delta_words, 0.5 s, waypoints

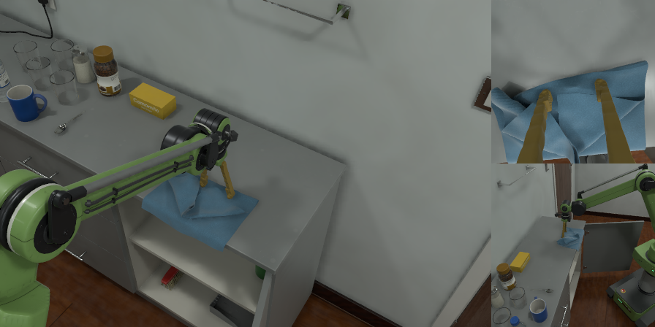R -48 1077 936, 5 100 8, 88 0 -48, 74. Camera 1893, 2 72 69, 100 -3 0

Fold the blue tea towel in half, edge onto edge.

R left 31 down 3 near 50 cw 1 close 1
